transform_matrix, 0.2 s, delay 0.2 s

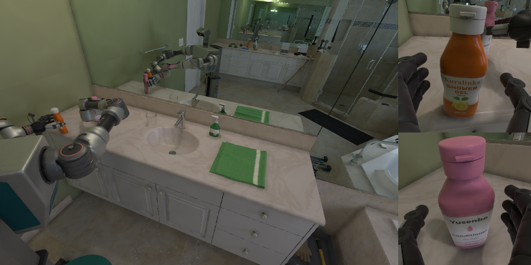R 877 -206 122, 96 -5 -28, -6 -100 0, 111, tips 0 -65 146, 23 64 147, 0 64 147, -23 64 147. L 774 25 99, 67 -74 -11, -74 -67 0, 106, tips 0 63 144, 23 -61 146, 0 -61 146, -23 -61 146. Base. Camera -509 -482 795, 76 -32 -57, -34 -94 7
right matrix: 0.278 -0.056 0.959 0.877 -0.017 -0.998 -0.054 -0.206 0.960 -0.001 -0.279 0.122; gripper: 0.111; thumb: 0.000 -0.065 0.146; index: 0.023 0.064 0.147; middle: 0.000 0.064 0.147; ring: -0.023 0.064 0.147
left matrix: 0.067 -0.743 0.666 0.774 -0.081 -0.669 -0.739 0.025 0.994 -0.004 -0.105 0.099; gripper: 0.106; thumb: 0.000 0.063 0.144; index: 0.023 -0.061 0.146; middle: 0.000 -0.061 0.146; ring: -0.023 -0.061 0.146
base: 0.000 0.000 0.000

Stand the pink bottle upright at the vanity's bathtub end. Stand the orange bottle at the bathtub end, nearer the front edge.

right matrix: 0.276 -0.055 0.960 0.877 -0.016 -0.998 -0.052 -0.206 0.961 -0.001 -0.277 0.123; gripper: 0.114; thumb: 0.000 -0.067 0.145; index: 0.023 0.065 0.146; middle: 0.000 0.065 0.146; ring: -0.023 0.065 0.146
left matrix: 0.068 -0.740 0.669 0.775 -0.081 -0.672 -0.736 0.025 0.994 -0.004 -0.106 0.100; thumb: 0.000 0.063 0.145
